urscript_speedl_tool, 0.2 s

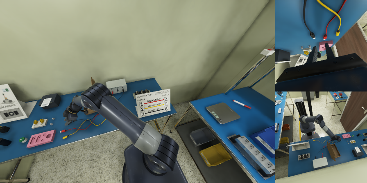R -534 663 300, -62 71 -34, 54 6 -84, 29. Base. Camera 737, 0 73 68, 100 0 0

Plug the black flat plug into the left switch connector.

speedl(in_tool([0.012, -0.092, 0.066, -0.06, -0.16, 0.24]), a=5)
rq_move(181)
set_base([0.000, 0.000, 0.00])
